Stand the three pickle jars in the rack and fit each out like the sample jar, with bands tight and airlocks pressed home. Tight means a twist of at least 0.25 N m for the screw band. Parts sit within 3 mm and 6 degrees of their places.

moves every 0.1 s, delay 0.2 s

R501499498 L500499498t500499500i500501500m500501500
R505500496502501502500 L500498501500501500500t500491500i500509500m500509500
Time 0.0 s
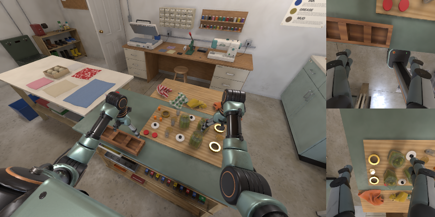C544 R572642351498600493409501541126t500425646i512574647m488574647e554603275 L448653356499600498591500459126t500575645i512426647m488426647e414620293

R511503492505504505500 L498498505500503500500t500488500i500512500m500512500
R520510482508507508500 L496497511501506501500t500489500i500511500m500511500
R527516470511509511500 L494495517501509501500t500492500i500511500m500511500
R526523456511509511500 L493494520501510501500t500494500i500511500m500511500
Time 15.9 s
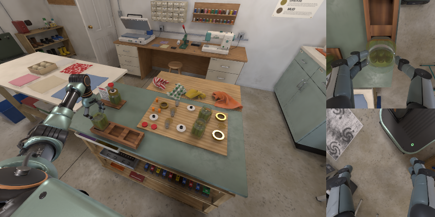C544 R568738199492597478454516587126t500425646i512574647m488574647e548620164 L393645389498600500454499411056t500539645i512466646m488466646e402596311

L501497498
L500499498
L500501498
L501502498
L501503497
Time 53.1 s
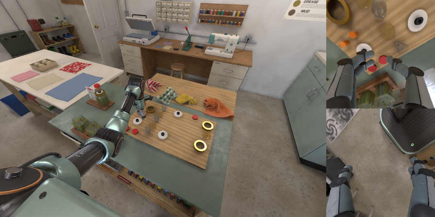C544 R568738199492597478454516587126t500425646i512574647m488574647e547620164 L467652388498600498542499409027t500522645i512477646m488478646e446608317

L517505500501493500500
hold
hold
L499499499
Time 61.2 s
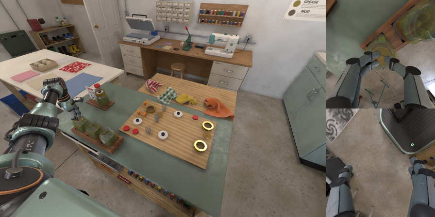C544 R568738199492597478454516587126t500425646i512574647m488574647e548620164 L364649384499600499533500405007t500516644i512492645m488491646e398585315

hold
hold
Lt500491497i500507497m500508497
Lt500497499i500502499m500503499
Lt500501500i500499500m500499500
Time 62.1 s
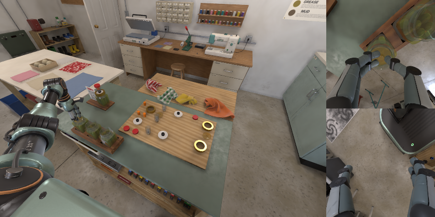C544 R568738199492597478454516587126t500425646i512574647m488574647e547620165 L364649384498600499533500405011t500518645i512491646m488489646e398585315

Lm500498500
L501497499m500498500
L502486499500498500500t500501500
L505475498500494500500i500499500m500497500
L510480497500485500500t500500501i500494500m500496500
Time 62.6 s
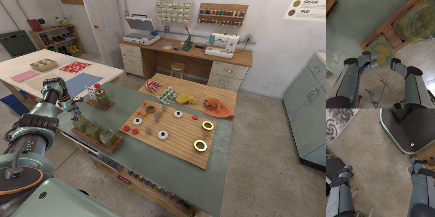C544 R568738199492597478454516587126t500425646i512574647m488574647e547620165 L364649384499600499533500406014t500519644i512489646m488487646e397585314

L516493496500477500500t500499501i500494501m500496501
L520500497500470500500i500495501
L521501497500466500500
L520500497500468500500i500498500
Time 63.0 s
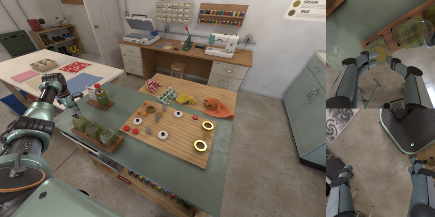C544 R568738199492597478454516587126t500425646i512574647m488574647e547620165 L369643383498600499555500417019t500520645i512484646m488483646e394587311

L517500496500472500500m500499500
L513500497500478500500t500501500
L509499498500485499500
L505499498500493499500
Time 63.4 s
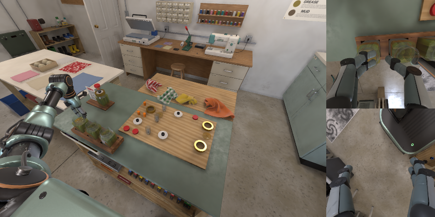C544 R568738199492597478454516587126t500425646i512574647m488574647e547620165 L379644382498600498586500448020t500519645i512482646m488482647e393590308

L502499499500498500500
hold
hold
hold
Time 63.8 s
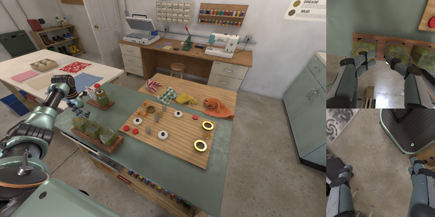C544 R568738199492597478454516587126t500425646i512574647m488574647e547620165 L381644382499600498590500457021t500520645i512481646m488481647e393590308

B499501494
B497503483
B496505470
L500498498 B494507458
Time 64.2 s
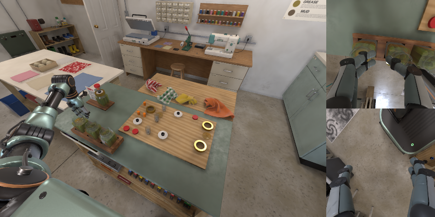C544 R568738199492597478454516587126t500425646i512574647m488574647e547620164 L381644382499600498590500457021t500520645i512481646m488481647e394590309

B493508448
B491510438
B491512431
B490513425
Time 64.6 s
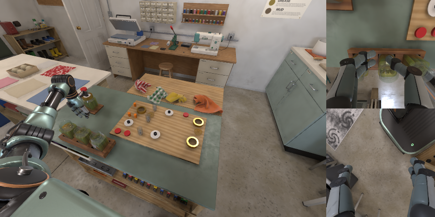C544 R568738199492597478454516587126t500425646i512574647m488574647e545620163 L381644382499600498590500457021t500520645i512481646m488481647e395590310

B490512424
B489512422
B489513421
B490513424
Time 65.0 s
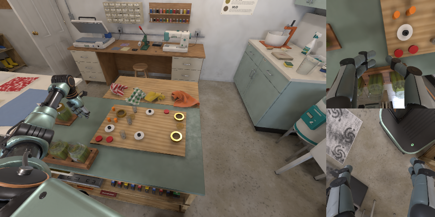C544 R568738199492597478454516587126t500425646i512574647m488574647e545620163 L381644382499600498590500457021t500520645i512481646m488481647e395590310

B491512430
B492510438
B492509446
B494507457
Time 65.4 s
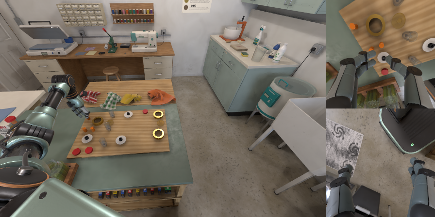C544 R568738200492597478454516587126t500425646i512574647m488574647e546620163 L381643382499600498590500457021t500520645i512481646m488481647e395590310

B496505468
B497503479
hold
hold
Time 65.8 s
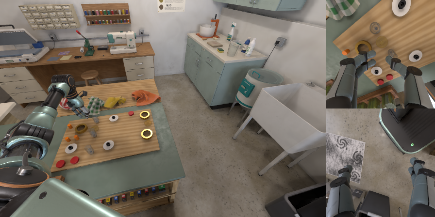C544 R568738200492597478454516587126t500425646i512574647m488574647e548620165 L381643382499600498590500457021t500520645i512481646m488481647e393590308

L500501499t500501500i500499500m500499500 B500500500
L499514499t500505500i500495500m500495500
L498529498
L498541497
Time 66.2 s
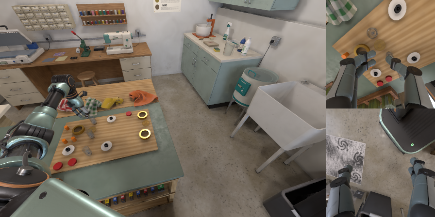C544 R568738199492597478454516587126t500425646i512574647m488574647e547620165 L381644382499600498590500457022t500520645i512481646m488481647e393590308

L498545497
L499543497
L499536498
L500528498
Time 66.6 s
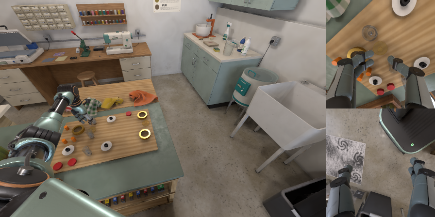C544 R568738199492597478454516587126t500425646i512574647m488574647e548620165 L379662381500600497590499457031t500525645i512477647m488477647e399596309

L502518498
L501509498
hold
hold
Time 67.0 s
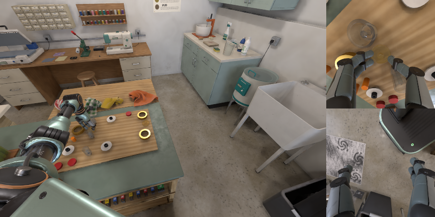C544 R568738199492597478454516587126t500425646i512574647m488574647e547620164 L379673381500600498590499457031t500525645i512477647m488477647e402597311

hold
Lt500496500i500503500m500503500
Lt500495500i500504500m500504500
Li500504500m500504500
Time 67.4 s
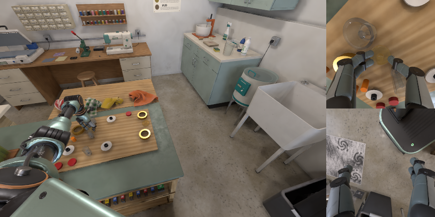C544 R568738199492597478454516587126t500425646i512574647m488574647e547620165 L379674381499600498590500457029t500524645i512477646m488477646e402597311

Lt500495500i500504500m500504500
Lt500501500i500504500m500504500
Lt500501500i500504500m500504500
Li500504500m500504500
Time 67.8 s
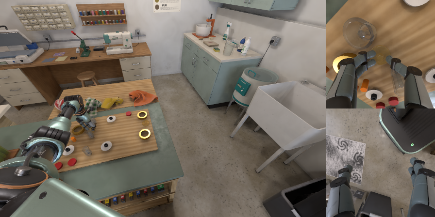C544 R568738200492597478454516587126t500425646i512574647m488574647e547620165 L379674381499600498590500457020t500521645i512483646m488483646e402597311

Li500504500m500504500
Li500504500m500504500
Li500504500m500504500
Li500504500m500504500
Li500499500m500504500
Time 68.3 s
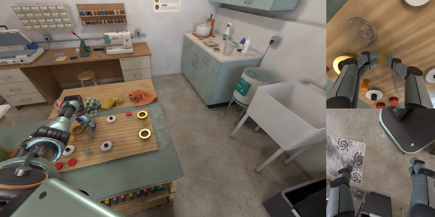C544 R568738199492597478454516587126t500425646i512574647m488574647e547620165 L379674381499600498590500457016t500522646i512488646m488488646e402597311

Lt500499500i500499500m500499500
Lt500493498i500504499m500503499
Lt500487496i500509497m500507497
Lt500490496i500507497m500507497
Lt500494498i500505498m500505498
Lt500494498i500506498m500506498
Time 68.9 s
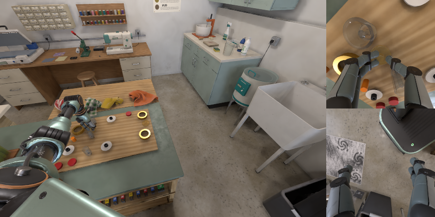C544 R568738199492597478454516587126t500425646i512574647m488574647e547620165 L379674381499600498590500457008t500517644i512491646m488491646e402597311

Lt500492498
L500499500t500491497i500507498m500507498
hold
Lt500489496i500508497m500508497
hold
Lt500487495i500509496m500509496
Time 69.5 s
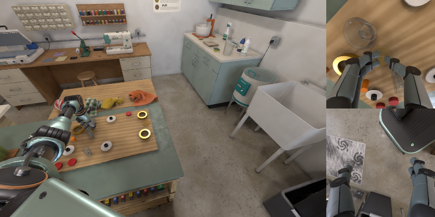C544 R568738199492597478454516587126t500425646i512574647m488574647e547620165 L379674381499600498590500457007t500516644i512492646m488492646e403597312

L500490499
L500475499
L498459496501503500500
L497448491501510500500
L497447488500516500500
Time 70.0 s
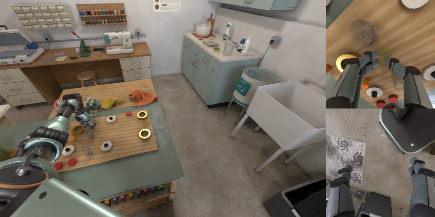C544 R568738199492597478454516587126t500425646i512574647m488574647e547620164 L379669381499600498590500457007t500516644i512491646m488492646e400597309

L497451487499519499500
L498460489499518499500
L499469492500514499500
L500480495500509500500
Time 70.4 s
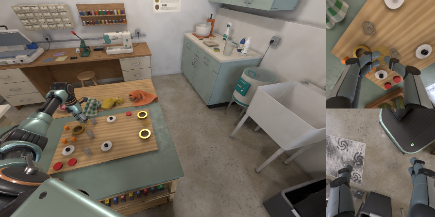C544 R568738200492597478454516587126t500425646i512574647m488574647e548620165 L376647377499600499578500437007t500516644i512491646m488492646e386588302

L501490497
hold
hold
hold
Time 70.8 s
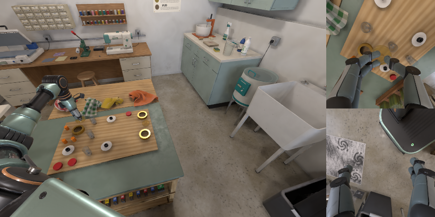C544 R568738199492597478454516587126t500425646i512574647m488574647e548620165 L376640375498600499570500429007t500516644i512491646m488492646e383585300

B499499503
B497497513
B494493527
B491489541
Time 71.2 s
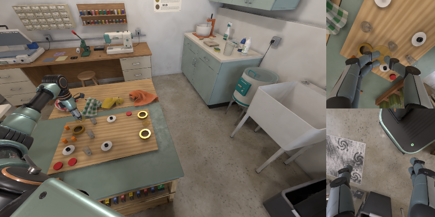C544 R568738199492597478454516587126t500425646i512574647m488574647e547620164 L376640375499600499570500429007t500516644i512491646m488492646e384585300

B488485554
B486482564
B485481569
B484480574
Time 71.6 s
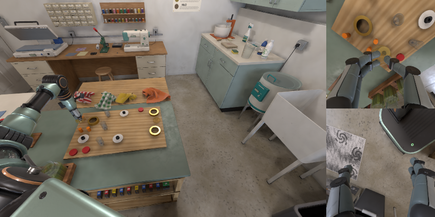C544 R568738199492597478454516587126t500425646i512574647m488574647e546620164 L376640375499600498570500429007t500516644i512491646m488492646e385585303

B485480574
B485480574
B486482567
B487485558
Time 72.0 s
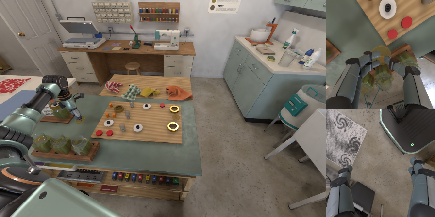C544 R568738199492597478454516587126t500425646i512574647m488574647e546620164 L376640375499600499570500429007t500516644i512491646m488492646e386585304

B490487548
B493491535
B496495521
hold
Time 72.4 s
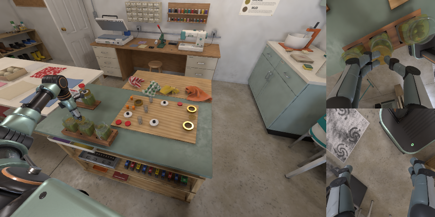C543 R568738200492597478454516587126t500425646i512574647m488574647e547620165 L376640376499600499570500429007t500516644i512491646m488492646e384585303

hold
hold
hold
hold
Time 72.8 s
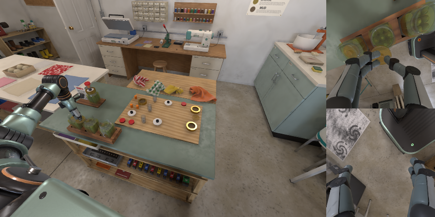C544 R568738199492597478454516587126t500425646i512574647m488574647e548620164 L376640375499600499570500429007t500516644i512491646m488492646e384585300

L511499507500501500500
L519501516
L520504516500501500500
L513506510
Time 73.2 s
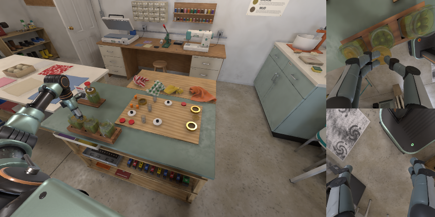C544 R568738200492597478454516587126t500425646i512574647m488574647e548620165 L380641379499600499570500428007t500516644i512491646m488492646e389588304

L506504503
hold
L500498498
hold
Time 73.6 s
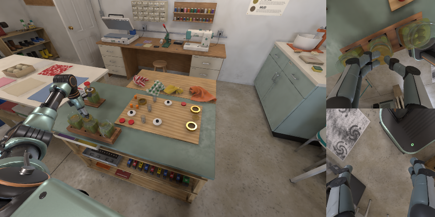C544 R568738199492597478454516587126t500425646i512574647m488574647e547620164 L383643381499600498569500428007t500516644i512491646m488492646e392591306

L501500499
L500505499i500510496m500510496
L500511499
L500513498
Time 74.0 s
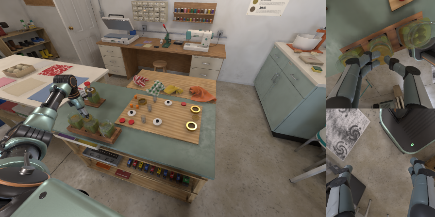C544 R568738199492597478454516587126t500425646i512574647m488574647e547620165 L382644381499600499569500428007t500516644i512491646m488492646e392591306

L500512498
L500508498
hold
hold
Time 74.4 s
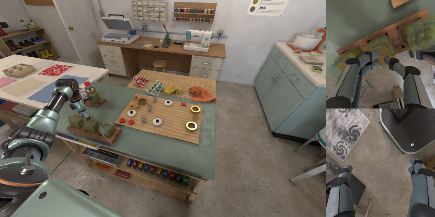C544 R568738199492597478454516587126t500425646i512574647m488574647e547620165 L382649381499600498569500428007t500516644i512492646m488492646e394593306

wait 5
Lt500494498i500505498m500505498
Lt500499500i500501500m500501500
Lt500501500i500499500m500499500
Lt500502500i500497500m500497500
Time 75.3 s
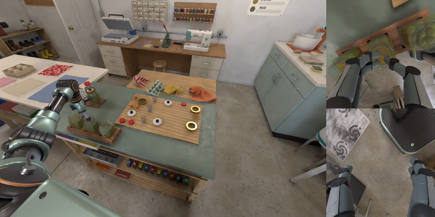C544 R568738199492597478454516587126t500425646i512574647m488574647e547620165 L382650381499600499569500428007t500516645i512491646m488492646e394593306

Lt500503500i500496500m500496500
hold
Lt500503500i500497500m500497500
Lm500497500
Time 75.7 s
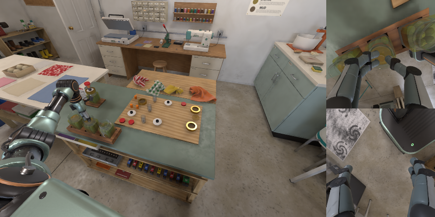C544 R568738199492597478454516587126t500425646i512574647m488574647e547620165 L382649381499600499569500428013t500519645i512489646m488490646e393593306

Lt500503500m500497500
Li500497500
L501492498500502500500t500503500m500497501
L501480498500504500500m500497501
L502477496500510500500i500498500m500497500
L504487495500518500500t500498501i500497501m500496501
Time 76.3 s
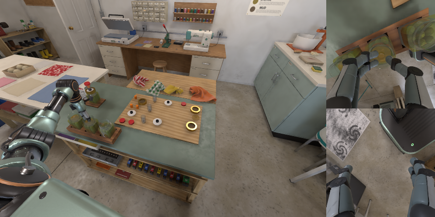C544 R568738199492597478454516587126t500425646i512574647m488574647e547620165 L382648381499600499569500427017t500521644i512486646m488487646e393592306

L505497494499522500500t500497501i500497501
L504501495499519500500m500497501
L503500497500512500500m500498500
L501499498500506500500i500499500
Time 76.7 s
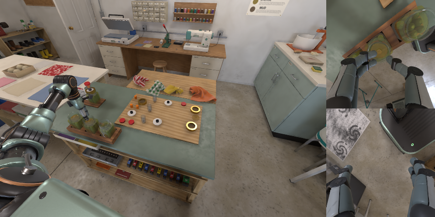C544 R568738200492597478454516587126t500425646i512574647m488574647e547620165 L382643380498600498548500412020t500520645i512483646m488483647e391591305

hold
hold
hold
B502498498
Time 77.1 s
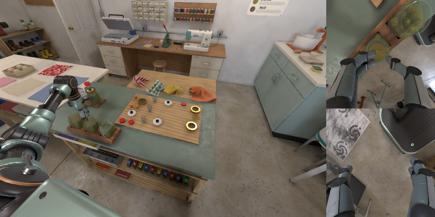C544 R568738199492597478454516587126t500425646i512574647m488574647e547620165 L382643380498600498540499408020t500519645i512482646m488482647e390591304

B506491490
B512482479
L505498500 B518471467
B524462458
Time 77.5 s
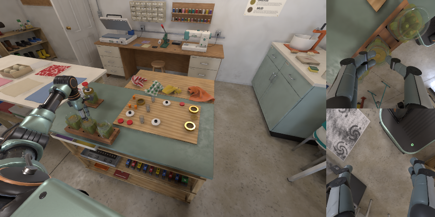C544 R569738200492597478454516587126t500425646i512574647m488574647e549620165 L383644380499600499540499408020t500519645i512482647m488481647e391591304

B529454449
B532449442
B533445438
B534444437
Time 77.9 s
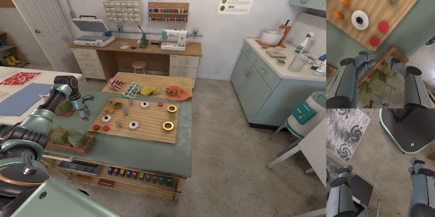C544 R569738199492597478454516587126t500425646i512574647m488574647e547620165 L383643379498600498540499408020t500519645i512482647m488481647e386591301

B534443436
B534444436
B531449442
B529453446
